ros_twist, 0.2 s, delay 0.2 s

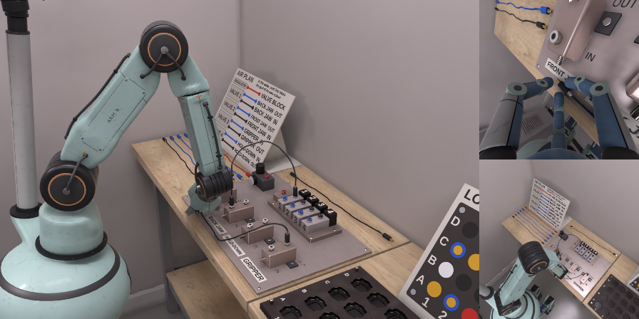R 323 28 25, 22 70 -68, -21 -65 -73, 22, tips 0 -19 147, 16 10 146, -16 9 146. Camera -279 -1015 755, 53 73 -44, 81 -59 -2

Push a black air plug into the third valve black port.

twist: {linear: {x: -0.001, y: 0.002, z: -0.014}, angular: {x: 0.00, y: 0.00, z: 0.00}}
gripper: {position: 0.022}
thumb: {thumb_x: 0.000, thumb_y: 0.000, thumb_z: 0.000}
index: {index_x: 0.000, index_y: 0.000, index_z: 0.000}
middle: {middle_x: 0.000, middle_y: 0.000, middle_z: 0.000}
